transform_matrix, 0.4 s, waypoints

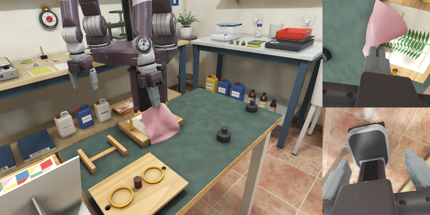R 328 -122 160, 0 0 -100, 0 -100 0, 94. L 391 240 137, 14 21 -97, -52 -82 -25, 2. Base. Camera 1038 473 490, -83 -28 -48, -29 96 -5
right matrix: 1.000 0.000 -0.003 0.328 0.000 -1.000 -0.001 -0.122 -0.003 0.001 -1.000 0.160; gripper: 0.094
left matrix: 0.844 -0.518 0.136 0.391 -0.536 -0.817 0.214 0.240 0.000 -0.253 -0.967 0.137; gripper: 0.002
base: 0.000 0.000 0.000

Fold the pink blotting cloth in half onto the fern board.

right matrix: 1.000 0.000 -0.001 0.328 0.000 -1.000 0.000 -0.121 -0.001 0.000 -1.000 0.160
left matrix: 0.844 -0.502 0.188 0.379 -0.537 -0.792 0.291 0.222 0.003 -0.347 -0.938 0.123; gripper: 0.003
base: 0.001 -0.001 0.000
